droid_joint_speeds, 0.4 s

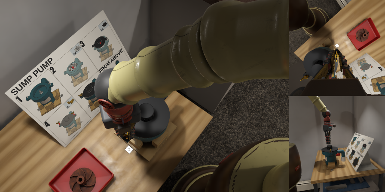R joints -31 4 36 104 0 36 -128, 436 246 209, 0 0 -100, 36 93 0, 12. Torso joints 259. Camera 208 336 942, 36 -25 -90, -59 -81 -1

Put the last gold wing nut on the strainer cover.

[0.00, 0.01, 0.00, -0.01, 0.00, -0.01, 0.00, 1.00, 0.000]
